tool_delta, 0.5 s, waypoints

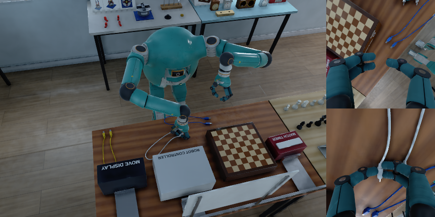R 132 1171 731, 1 100 2, -71 0 70, 6, tips 0 -13 129, 12 10 130, -12 10 131. L 340 969 851, 1 96 -29, -67 23 71, 21, tips 0 20 129, 12 -18 130, -12 -18 130. Base. Camera 1178, 2 78 62, 100 -2 0

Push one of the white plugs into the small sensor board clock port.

R564503428521506554494t500505498i500496498m500495498 L567545547500501501501t500500500i500500500m500500500 B501501500
